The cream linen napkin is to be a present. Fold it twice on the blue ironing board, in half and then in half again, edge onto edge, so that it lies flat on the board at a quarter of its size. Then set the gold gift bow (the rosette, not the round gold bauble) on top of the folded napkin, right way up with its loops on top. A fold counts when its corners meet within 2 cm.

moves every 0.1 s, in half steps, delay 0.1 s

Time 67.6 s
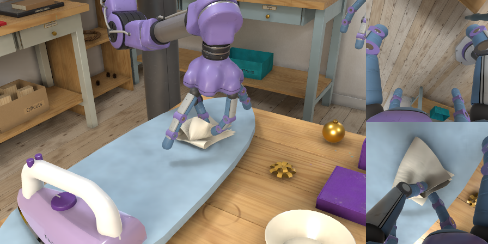C529 R511619456494600506566509425013t500485680i635500666m500517678r363500664 L641592535500600500423500436195t500610679i610500679m500390679r390500679

R507500493t500494500
R504500493
R504500493
R503500492
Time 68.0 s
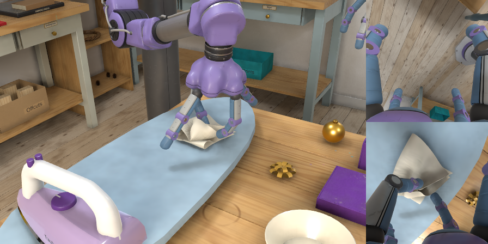C529 R513619455494600506566509425030t500475679i645500658m500525678r354500657 L641592535500600500423500436195t500610679i610500679m500390679r390500679

R503500492
R504500493
R503500495
hold
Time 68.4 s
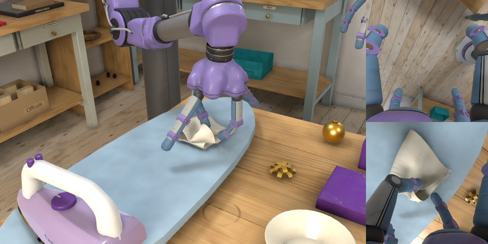C529 R514619453494600506566509425031t500475679i645500659m500525678r354500657 L641592535500600500423500436195t500610679i610500679m500390679r390500679

hold
hold
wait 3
R500476500495500497500
R499452502488498492500
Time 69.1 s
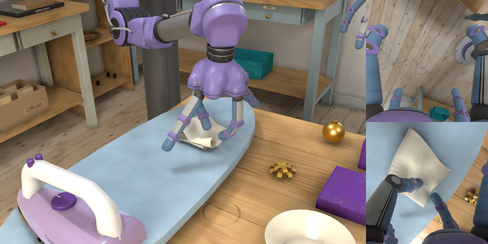C529 R514619453494600506566508425031t500475679i645500659m500525678r354500657 L641592535500600500423500436195t500610679i610500679m500390679r390500679

R501440503483488489500
R502444504482476488500
R502448504481472489500
R502452504482472491500
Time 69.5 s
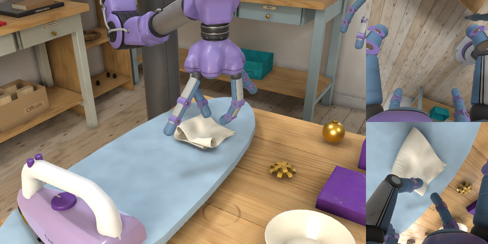C529 R514607453503600493574493433031t500475679i645500659m500525678r354500657 L641592535500600500423500436195t500610679i610500679m500390679r390500679

R503462502484476492500
R502474501487482494500
R500486500495490497500
R500494500
